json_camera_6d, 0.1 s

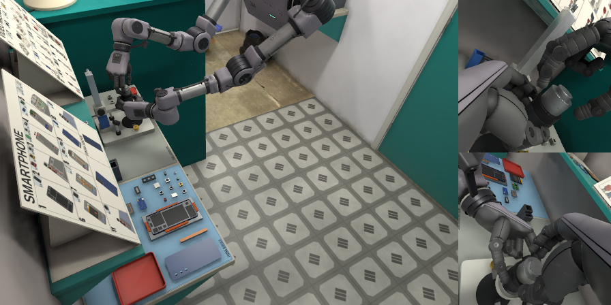R -416 -264 1306, -5 69 72, -17 70 -69, 50, tips 13 15 124, 23 79 126, 5 80 126, -11 40 62, -27 38 56. L -419 -225 1339, -48 -49 73, 88 -30 37, 37, tips 15 -22 124, 23 -74 125, 5 -74 125, -12 -43 56, -28 -40 51. Base. Camera 1857, 5 -68 -73
{"right": {"position": [-0.416, -0.264, 1.306], "rotation": [0.984, 0.159, -0.081, -0.171, 0.703, -0.691], "gripper": 0.050, "thumb": [0.013, 0.015, 0.124], "index": [0.023, 0.079, 0.126], "middle": [0.005, 0.080, 0.126], "ring": [-0.011, 0.040, 0.062], "little": [-0.027, 0.038, 0.056]}, "left": {"position": [-0.419, -0.225, 1.339], "rotation": [-0.039, -0.818, -0.573, 0.876, -0.304, 0.374], "gripper": 0.037, "thumb": [0.015, -0.022, 0.124], "index": [0.023, -0.074, 0.125], "middle": [0.005, -0.074, 0.125], "ring": [-0.012, -0.043, 0.056], "little": [-0.028, -0.040, 0.051]}, "base": [0.000, 0.000, 0.000]}

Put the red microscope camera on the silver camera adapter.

{"right": {"position": [-0.415, -0.276, 1.294], "rotation": [0.984, 0.159, -0.080, -0.170, 0.703, -0.691], "gripper": 0.051, "thumb": [0.015, 0.014, 0.124], "index": [0.024, 0.080, 0.125], "middle": [0.005, 0.080, 0.125], "ring": [-0.012, 0.040, 0.065], "little": [-0.027, 0.038, 0.059]}, "left": {"position": [-0.419, -0.225, 1.339], "rotation": [-0.040, -0.818, -0.574, 0.876, -0.305, 0.373], "gripper": 0.023, "thumb": [0.018, -0.052, 0.114], "index": [0.023, -0.061, 0.123], "middle": [0.004, -0.058, 0.120], "ring": [-0.012, -0.043, 0.056], "little": [-0.028, -0.040, 0.051]}, "base": [0.000, 0.000, 0.000]}
